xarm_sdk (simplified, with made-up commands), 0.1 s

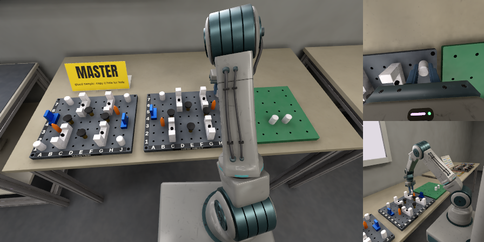R 599 -45 51, 1 0 -100, 5 -100 0, 25. Base. Head -1 54. Camera -4 149 647, 58 -1 -81, -1 -100 0
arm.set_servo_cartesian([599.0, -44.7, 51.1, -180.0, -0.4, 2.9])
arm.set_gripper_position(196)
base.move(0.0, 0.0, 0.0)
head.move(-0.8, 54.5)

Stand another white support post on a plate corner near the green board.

arm.set_servo_cartesian([599.1, -44.7, 46.0, -180.0, -0.4, 2.8])
arm.set_gripper_position(3)
base.move(0.0, 0.1, 0.0)
head.move(-1.0, 54.4)
